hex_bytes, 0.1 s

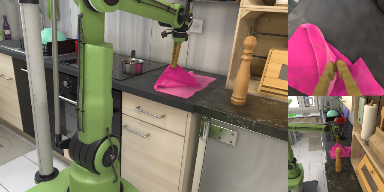R 171 294 1237, -4 97 23, -26 -23 94, 3. Camera 1312, 2 36 93, 100 -5 0

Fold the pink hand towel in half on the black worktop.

8157547B37147F185BF3F
